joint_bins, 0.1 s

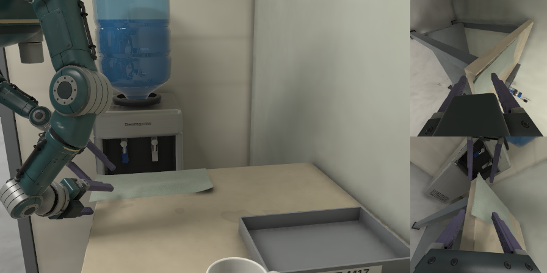R joints -7 36 -107 69 -84 -83 -91, 108 -180 4, 88 21 -43, 47 -47 74, 64. L joints 17 21 -82 77 58 -11 72, 204 -82 5, 17 -77 -61, 47 -48 74, 60. Torso joints 753. Camera -412 -857 409, 78 55 -30, 58 -81 0

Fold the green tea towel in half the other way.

127 128 128 129 128 127 127 145 127 129 130 130 126 127 129 147 128
